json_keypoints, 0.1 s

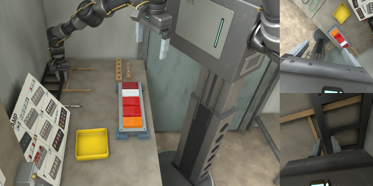R 403 -677 27, 0 0 -100, 84 -55 0, 31. L 314 -40 541, 0 0 -100, 0 -100 0, 110. Base. Camera 795 490 967, -49 -57 -66, -79 61 6
{"right": {"points": [403.0, -677.2, 147.3, 381.5, -663.5, 27.3, 424.2, -691.4, 27.3]}, "left": {"points": [314.1, -39.8, 661.4, 314.1, -104.7, 541.3, 314.0, 25.3, 541.5]}, "base": [0.0, 0.0, 0.000]}

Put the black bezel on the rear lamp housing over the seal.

{"right": {"points": [403.0, -677.0, 147.3, 390.4, -669.2, 27.3, 415.5, -685.6, 27.3]}, "left": {"points": [314.0, -39.6, 661.4, 314.0, -104.4, 541.3, 314.0, 25.6, 541.4]}, "base": [0.0, 0.0, 0.001]}
